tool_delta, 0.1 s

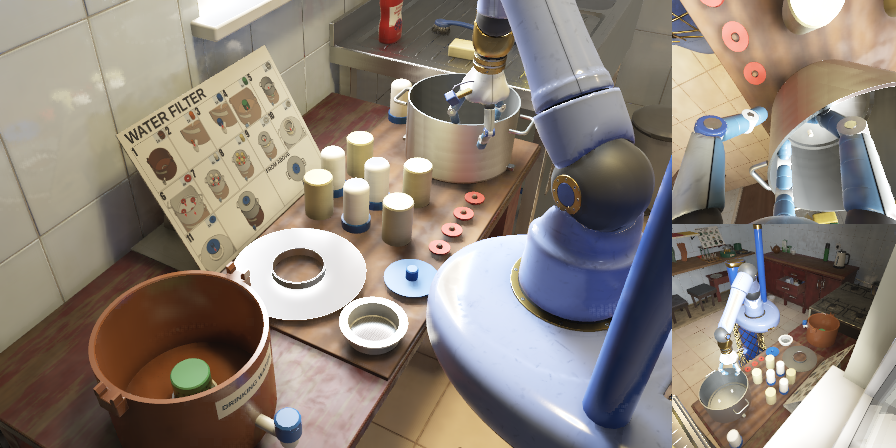R 276 668 1135, -1 100 7, -12 -7 99, 44, tips 0 -30 146, 25 15 147, -26 15 146. Base. Camera 805, -1 62 79, 100 1 0

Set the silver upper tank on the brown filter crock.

R499498518500500500499t500500500i500500500m500500500 B500500500
